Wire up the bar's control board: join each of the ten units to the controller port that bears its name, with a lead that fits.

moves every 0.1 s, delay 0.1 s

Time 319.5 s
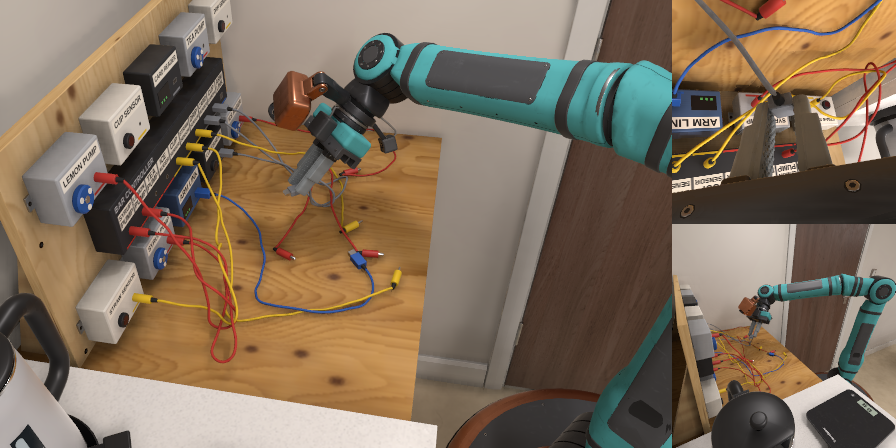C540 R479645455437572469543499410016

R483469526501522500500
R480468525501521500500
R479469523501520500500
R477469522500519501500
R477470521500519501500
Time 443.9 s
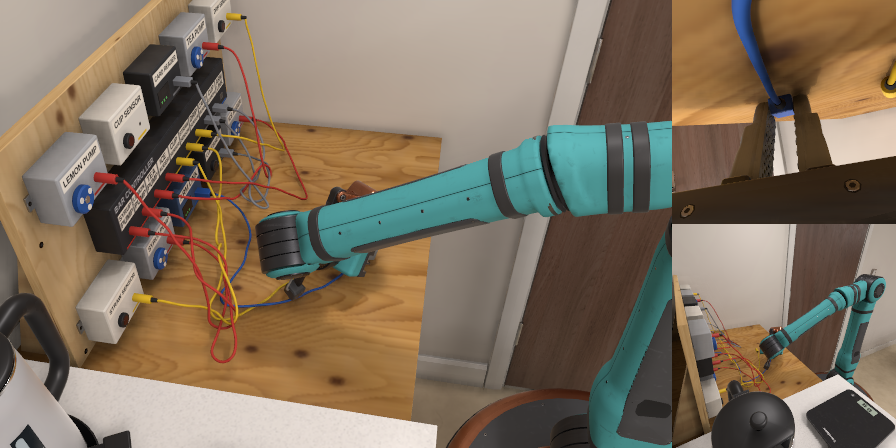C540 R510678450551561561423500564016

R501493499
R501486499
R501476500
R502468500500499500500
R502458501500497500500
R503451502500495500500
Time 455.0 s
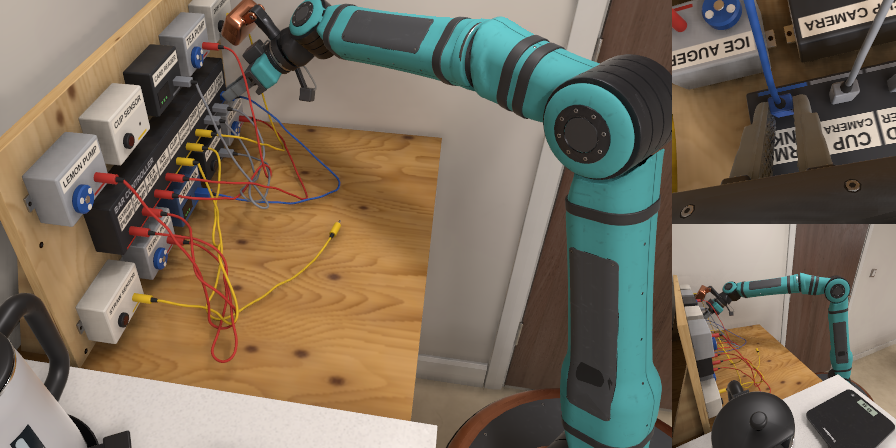C540 R444642524423562514481499402016

R495499501
R496499501
R497499501
R499499501
R500499500
R501499500
R502499499
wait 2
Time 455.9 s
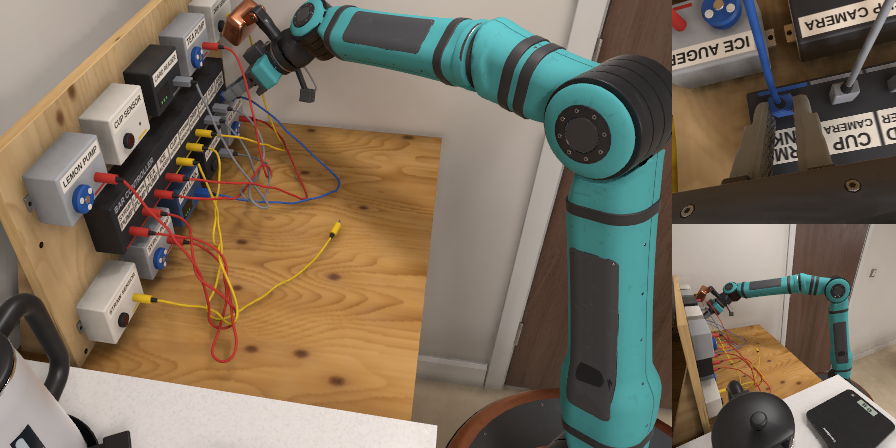C540 R444643524422561515481499402016

R502498499
hold
hold
R502498499500500500515
R503498500500500500508
hold
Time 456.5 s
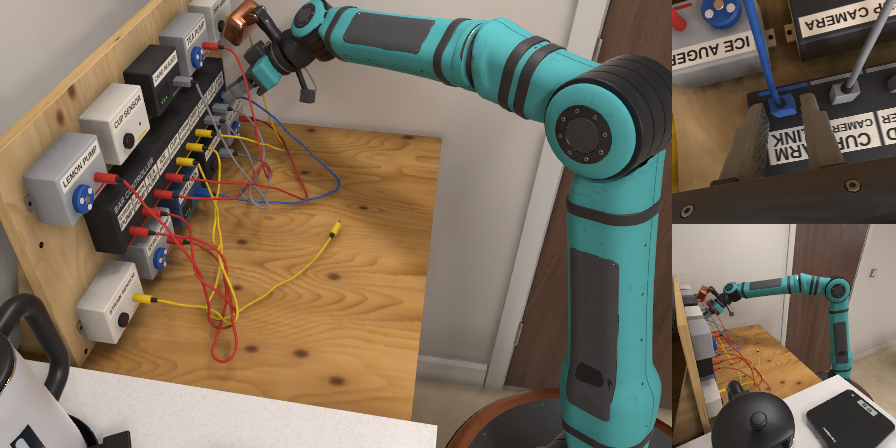C540 R444643524422561515481499402031

hold
R502498499
R505496498
R509494497
R514491497
R517489496
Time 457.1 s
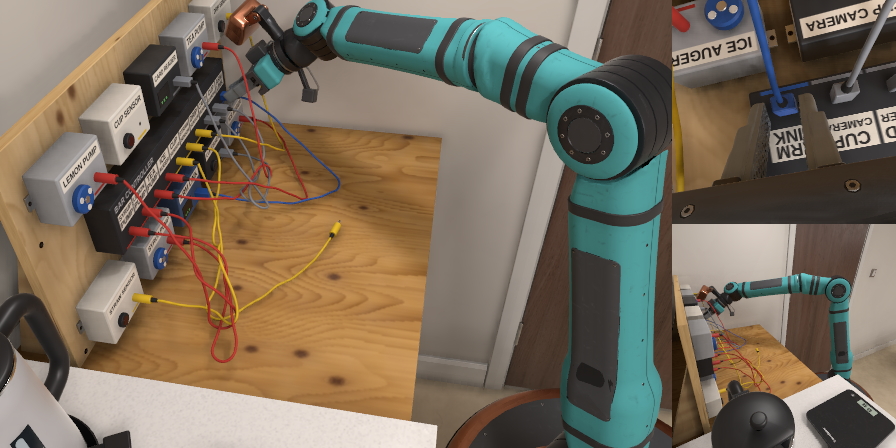C540 R446642524422561515481499402024

R520487496
R521487495
R520488496
R517490496
R513492497
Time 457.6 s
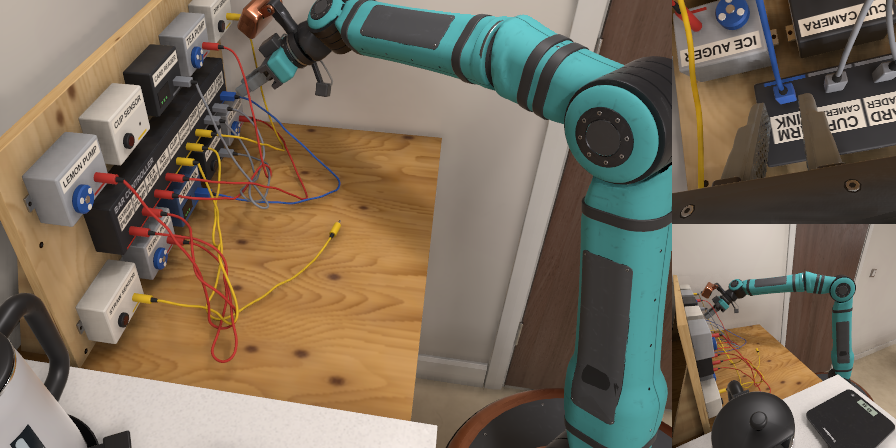C540 R452638523422560515481499402024

R509494497
R506496498
hold
hold
hold
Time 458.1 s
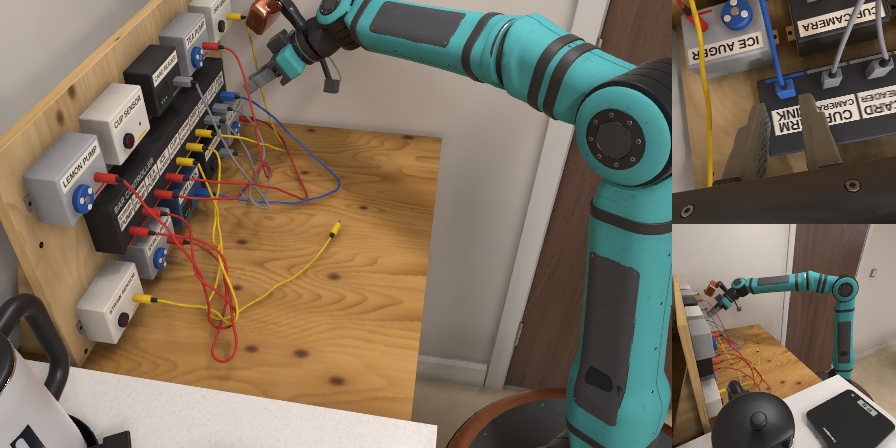C540 R456636522422561515481499402024

R507497498
R514495496500500499500
R525491493500500498500
R534488491500500497500
R544486489500500497500
R552485486499500496500
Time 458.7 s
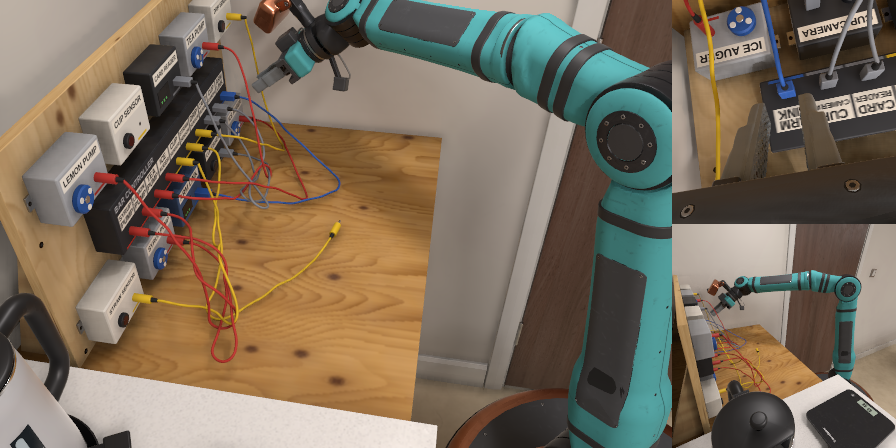C540 R461635521423562515481499402024

R557485483499502495500
R557485480499505494500
R548490477499511494500
R537496476498516494500
R524501475498519495500
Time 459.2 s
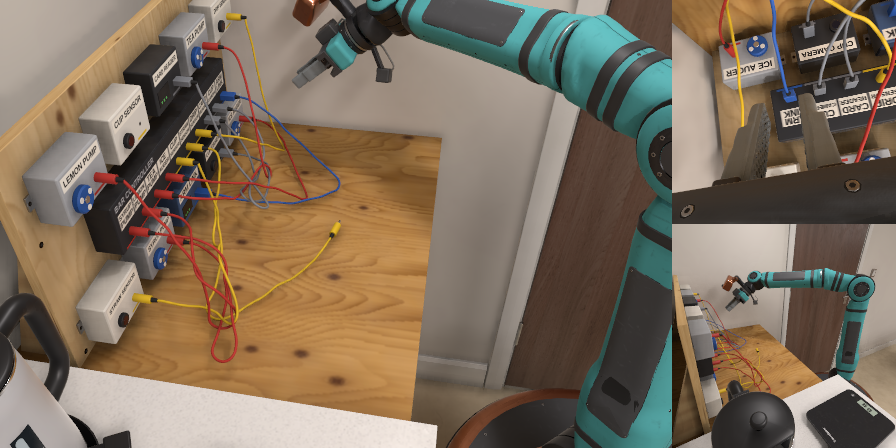C540 R481630515427566517477499403024

R516504476498521495500
R511506476498521495500
R509507476498522495500
R509507475498522495500
R509506475498522496500
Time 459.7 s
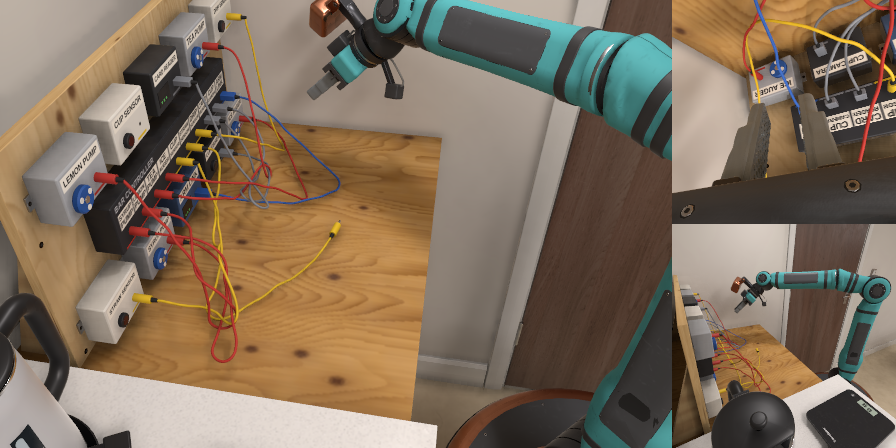C540 R488632506439572533452499412024

R509506475498522496500
R509506475497522496500
R508507475497522497500
R508507475497522497500
R509507475497522497500
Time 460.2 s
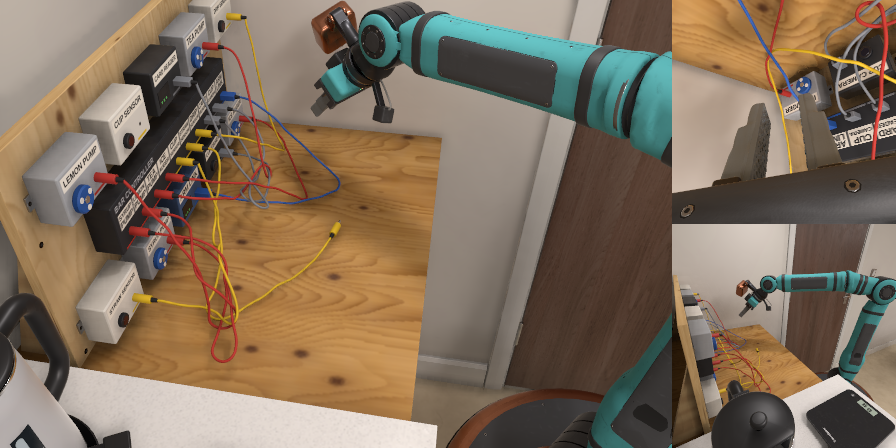C540 R491635496454576546429499430024

R509507474496522497500
R509506475496522497500
R509506475496522498500
R509506474496522498500
R509508473496522498500
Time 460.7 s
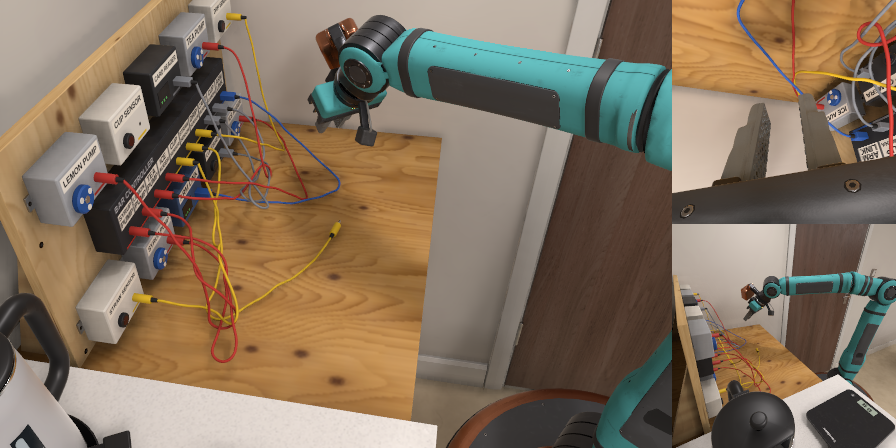C540 R494638487472580553411500453024

R507510473496522498500
R505513474496522499500
R502517475497522499500
R500520475497522499500
R499522475497522499500
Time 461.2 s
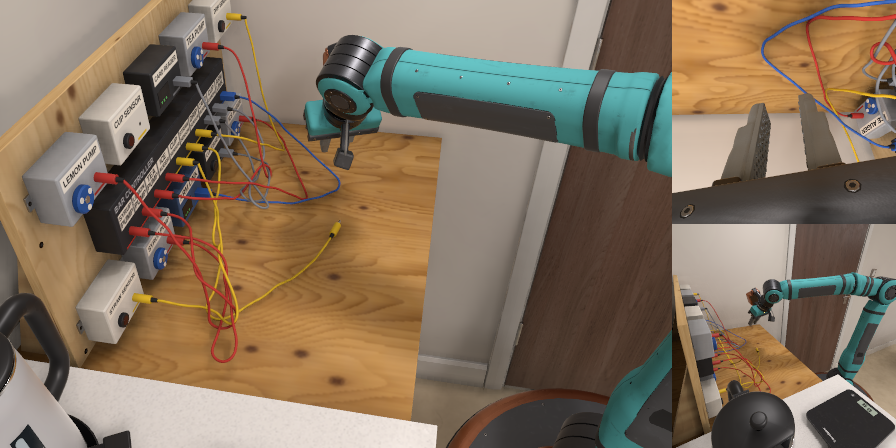C540 R496642477489583555402499481024

R498523475497522500500
R498524475497522500500
R498525475497522500500
R498525475497522500500
R498527476497522500500
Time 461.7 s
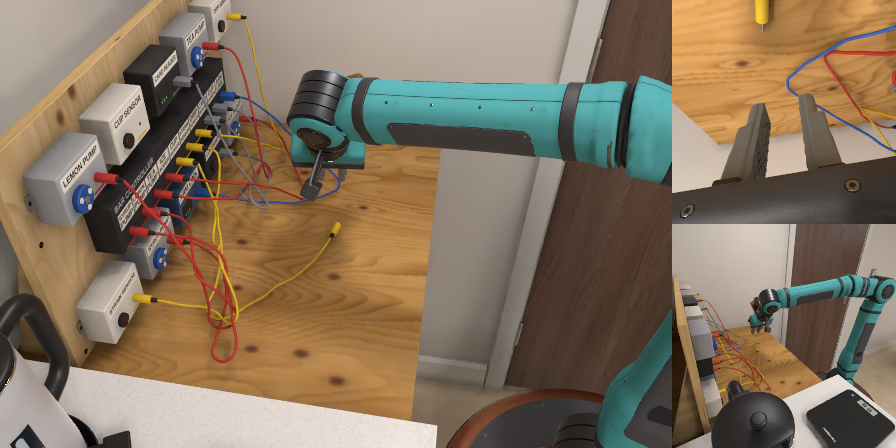C540 R495652467505585553401499510024

R499532481497520500500
R501537488498517500500
R503537496498511500500
R505535503499506500500
R505528506
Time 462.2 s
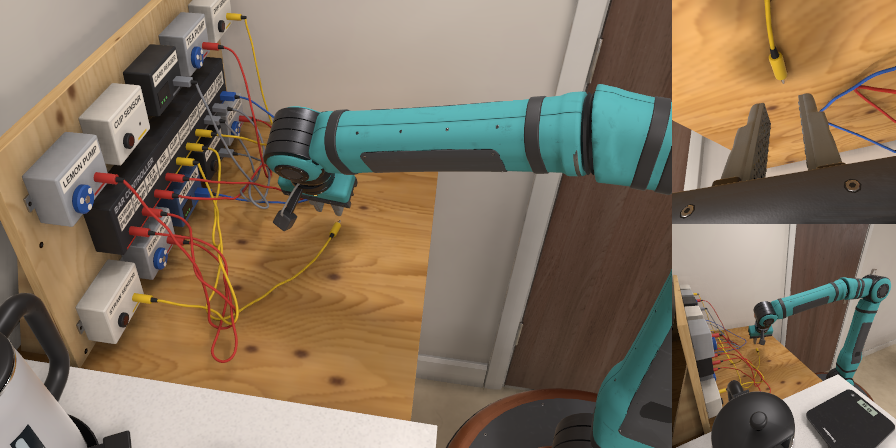C540 R494664461517586547406500535024

R504521506
R503513504
hold
hold
R501500500
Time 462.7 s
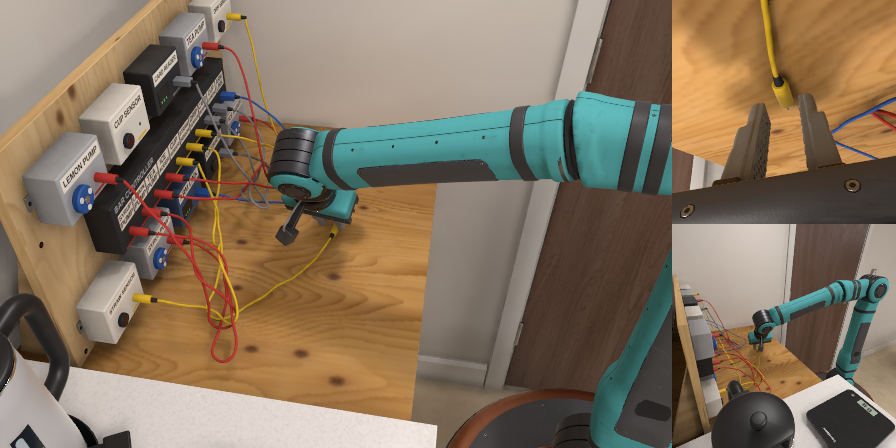C540 R495673463518587547407500537024

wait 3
R502500500
R502501501
R503503503
R503505504500499500500
R502507504
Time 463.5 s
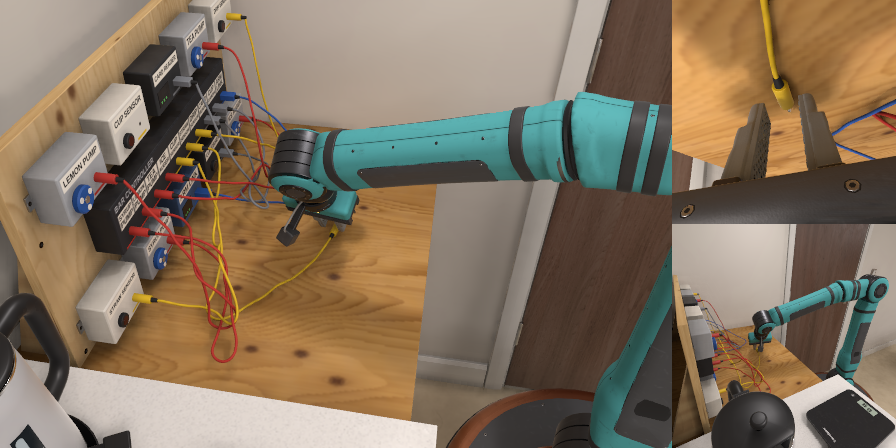C540 R495674463518587547407500537024

R502508503
R502508502500499501500
R502507501
R502505501
R501504500
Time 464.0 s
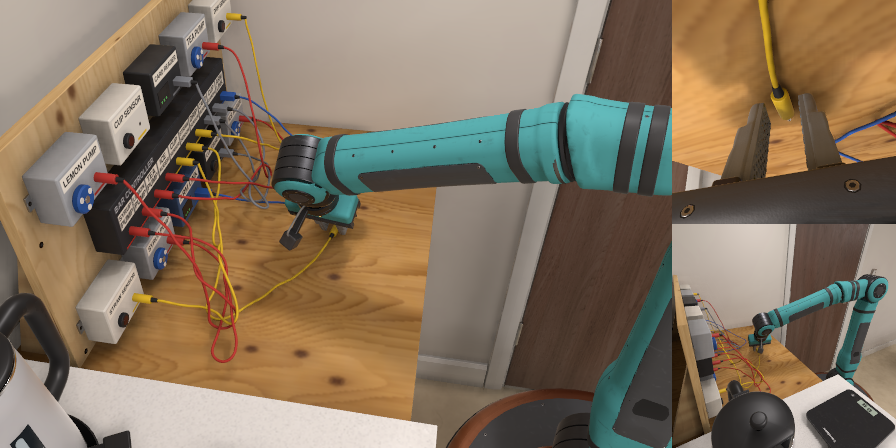C540 R496677465518587547406500535024

hold
hold
hold
R501499499500500500476
hold
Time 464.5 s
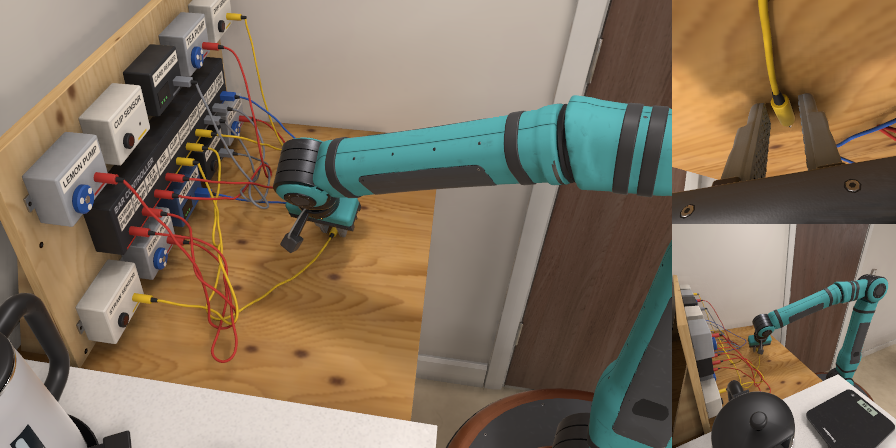C540 R496678465517587547406499535024

hold
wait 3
R501493500
R501486499
R501476499
R501468499500498500500
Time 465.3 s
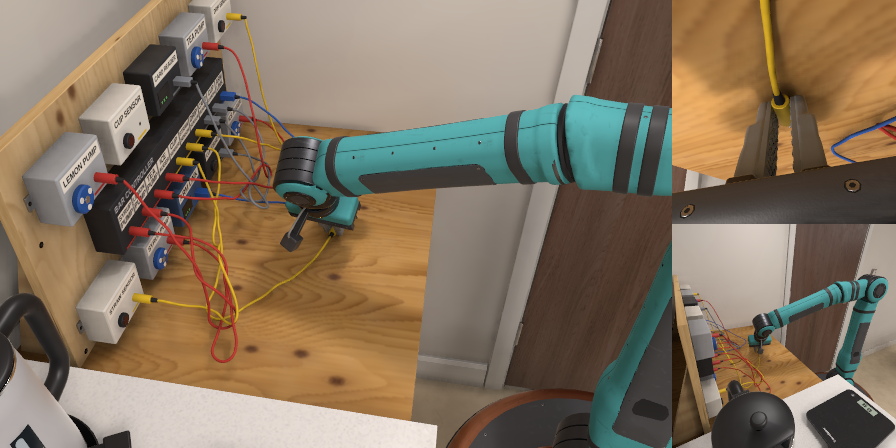C540 R496677465517587547406500535012

R500459498501496500500
R499452497501492500500
R498447496501490500500
R498444496500488500500
R497443496500487500500
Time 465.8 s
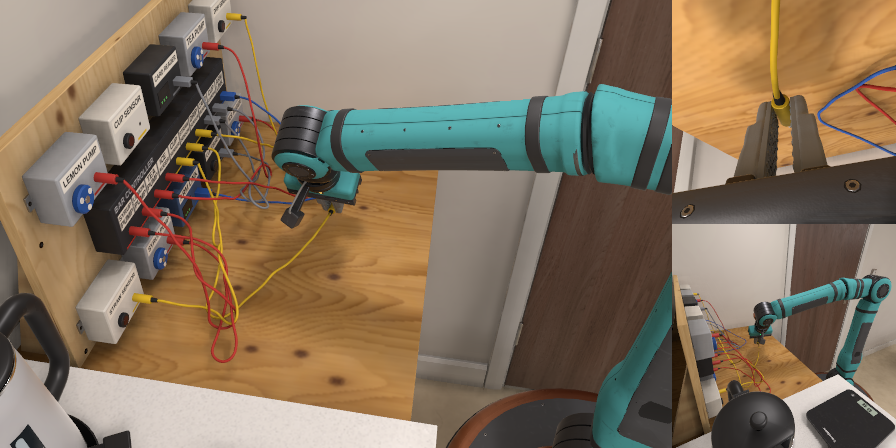C540 R495663464514587548404500529012

R497444495500486500500
R496444494500484500500
R494445493500482500500
R492450493500480500500
R490457491500479500500
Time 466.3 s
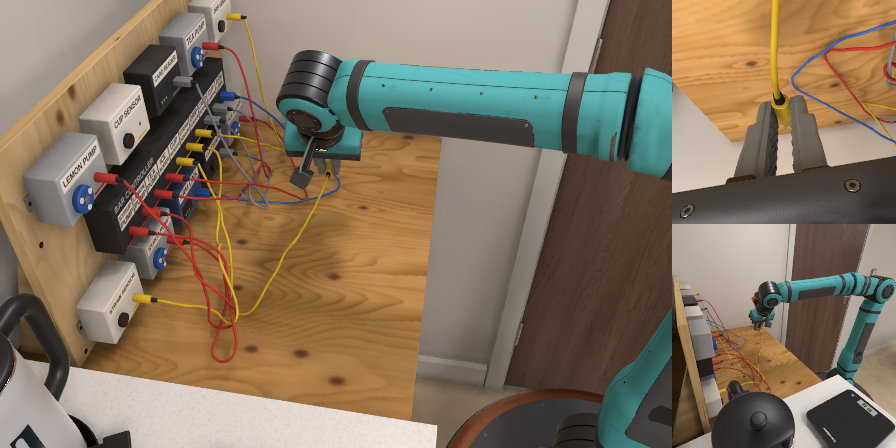C540 R494642463505587550401500510012

R488466491500478501500
R486474490500478501500
R485480490500478501500
R485484490501477501500
R485485490500477501500
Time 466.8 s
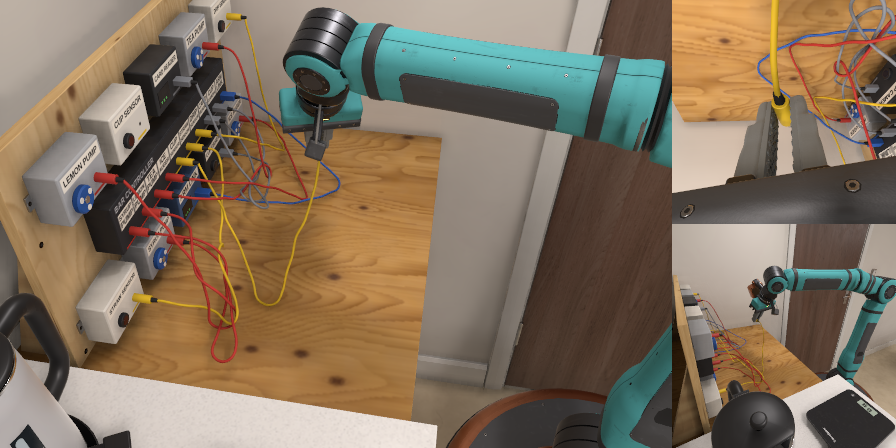C540 R489629459491587549402500482012

R485486490500477501500
R484486489500477501500
R484487489500477500500
R485487488500477500500
R485487489500478500500
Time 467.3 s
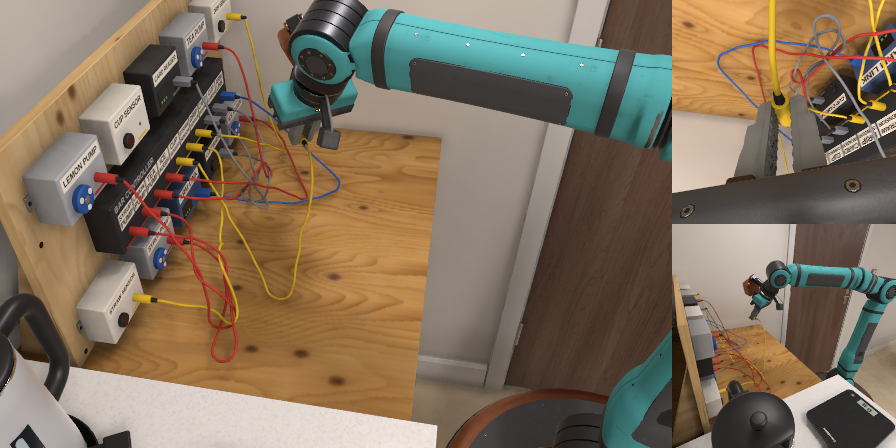C540 R482624456476587544412500453012

R485487489500478501500
R485487488500478501500
R485487488500477501500
R486487488500477501500
R486486488500477501500
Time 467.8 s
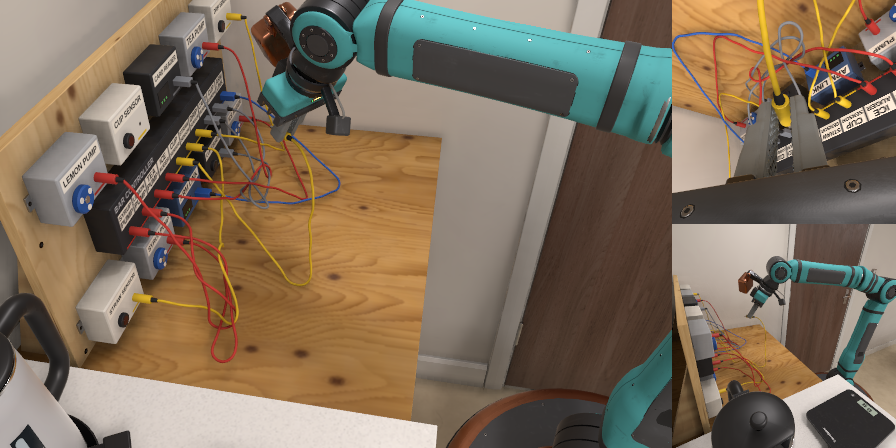C540 R476619452465587535429500429012

R485486488500477501500
R482487488500477500500
R478488489500477500500
R470489490500478500500
R462490491499479500500
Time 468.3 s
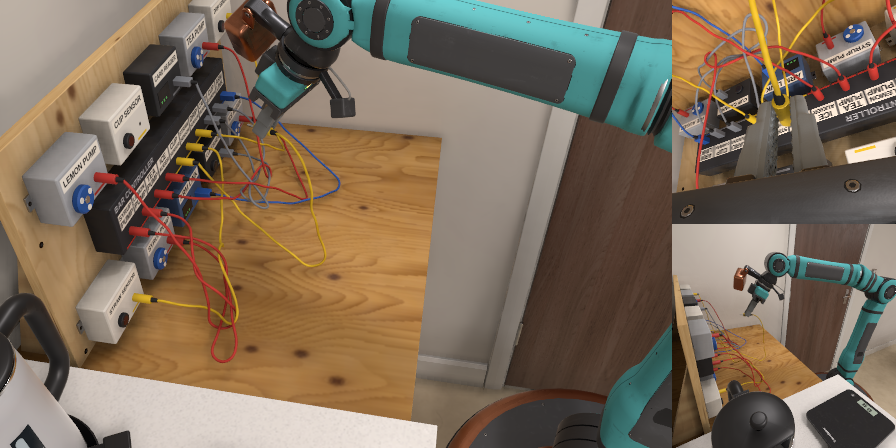C540 R469615447456586523454500411012

R454493494499483500500
R450495496499486500500
R449497498500489500500
R452498499500492501500
R458499500500494501500
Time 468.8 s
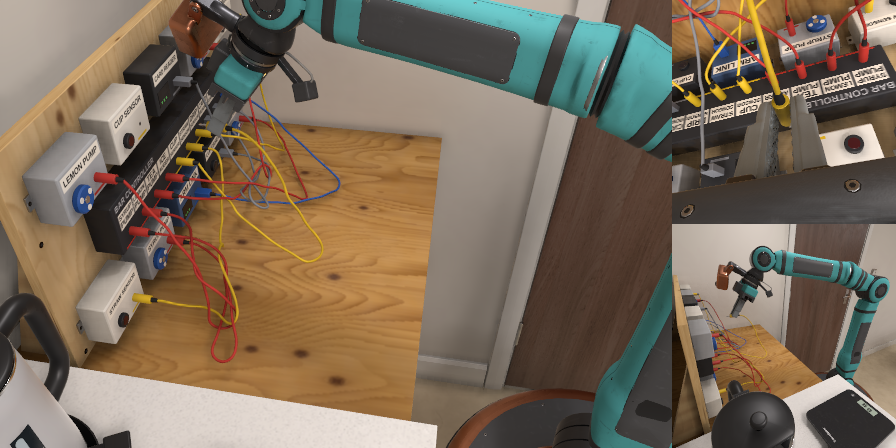C540 R452612445452587512475500403012

R465499502
R473499502
R479499502
hold
R494498500
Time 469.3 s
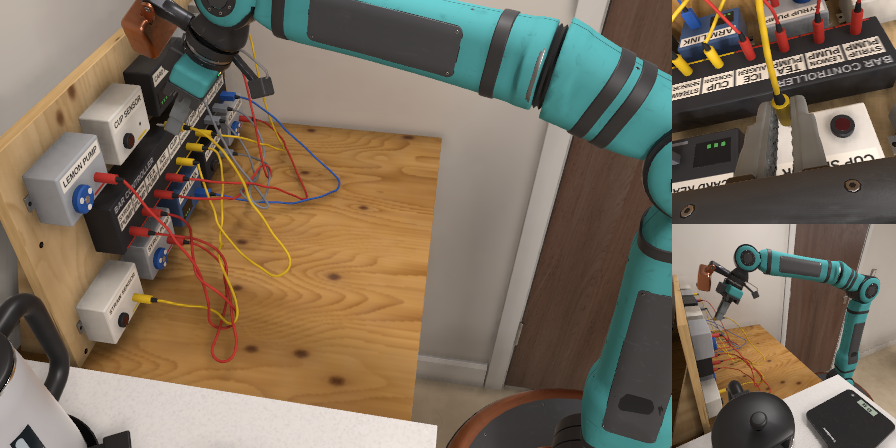C540 R438613446451587509480499402012

hold
hold
hold
R501499499
hold
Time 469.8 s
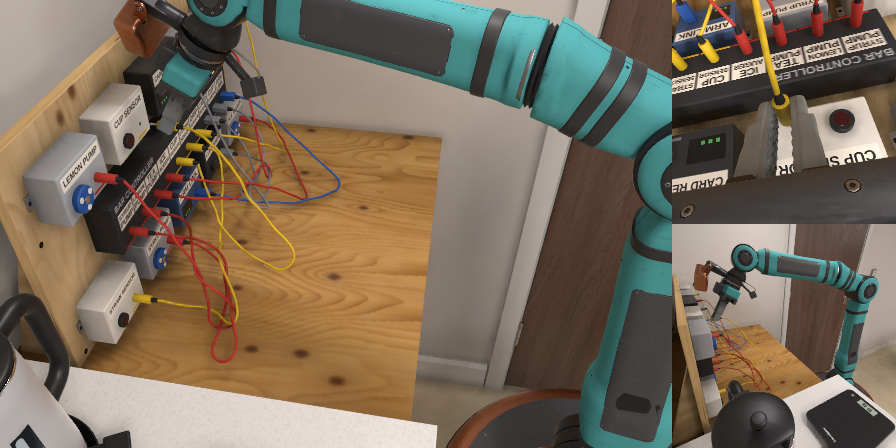C540 R437612446451587509480499402012

hold
R500498500
R499498500
R497498500
R496499500500499500500
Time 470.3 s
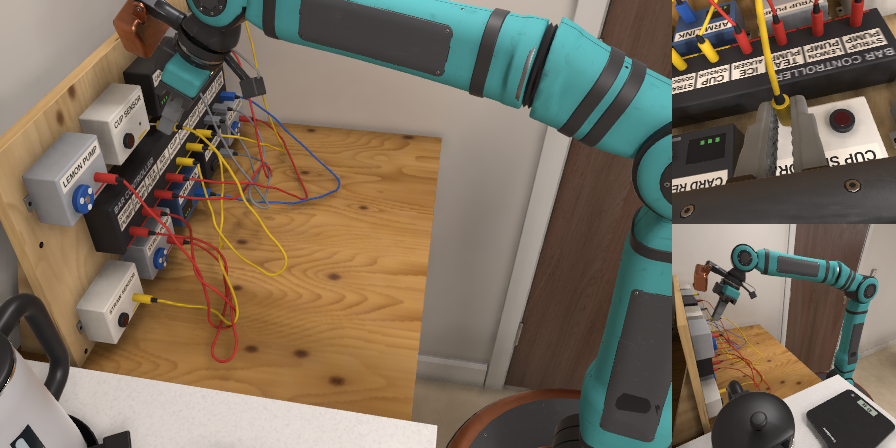C540 R436613446451587509480499402012

R495499499
R495499500
R496499500
R497498500
R498498500
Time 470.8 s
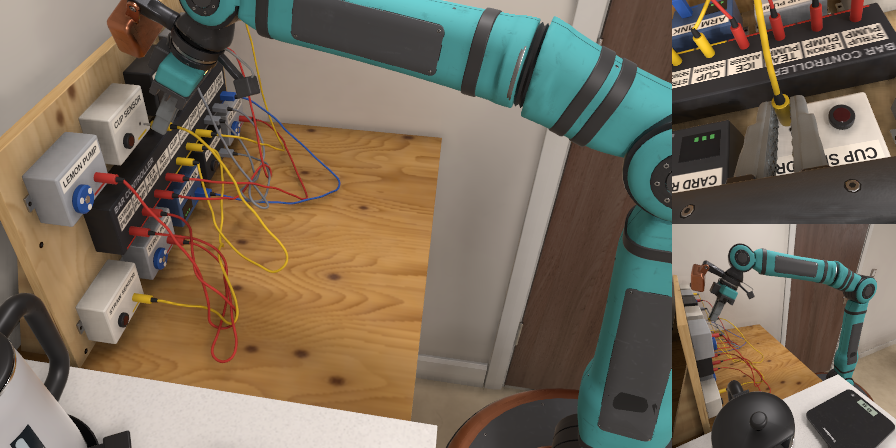C540 R434613447451587509481499402012

R498498499
hold
hold
hold
hold
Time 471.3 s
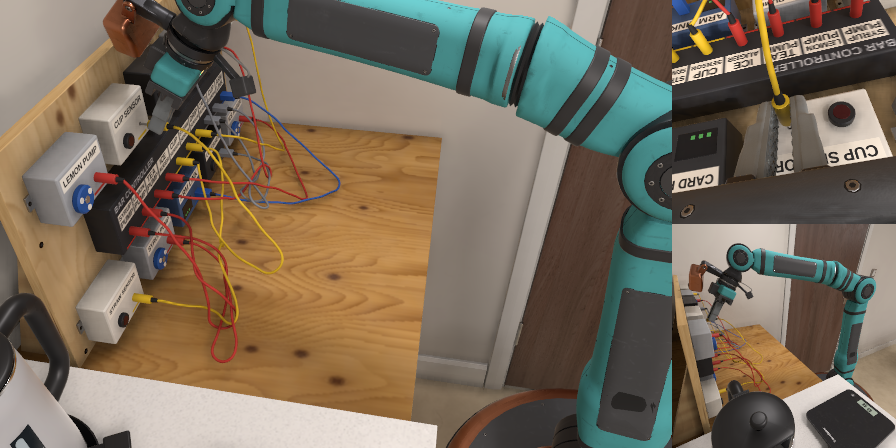C540 R433613447451587509481499402012

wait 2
R500498500
R499498500
R498498500
R497499500
R497499500501500500500
hold
R498499500
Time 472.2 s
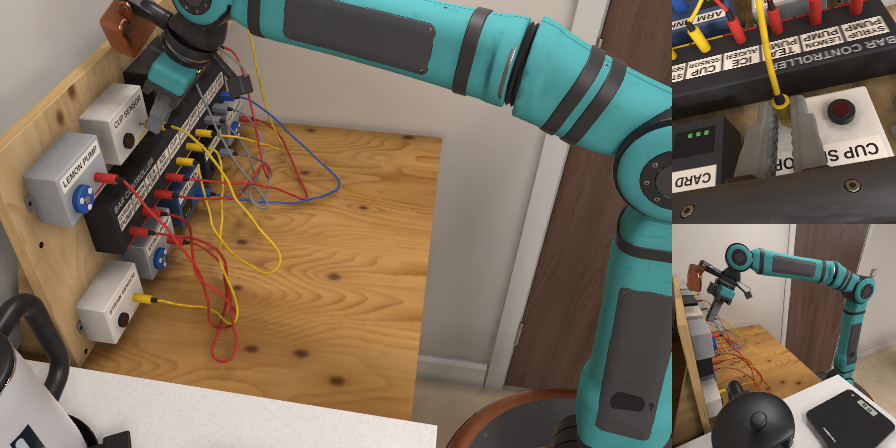C540 R432613447451587509481499402012

R499499500500500500500
hold
hold
hold
R500499500
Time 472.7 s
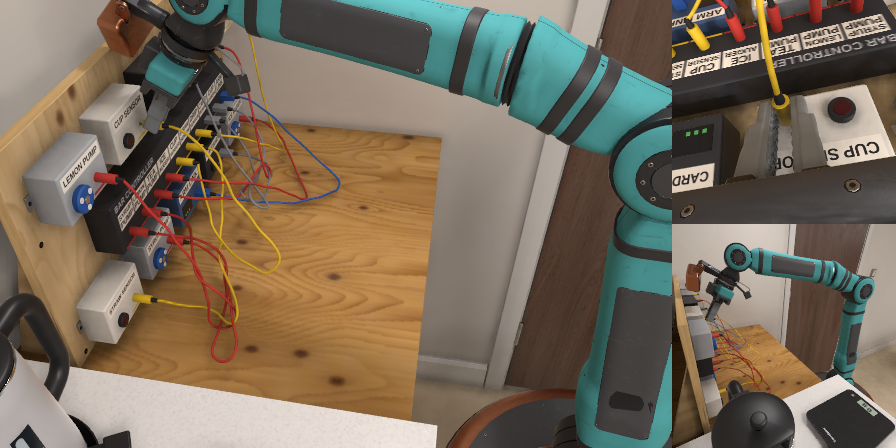C540 R431612447451587509481500402012

R499499500
R498499500
R497499500
R496499500
R495499501
R494499501
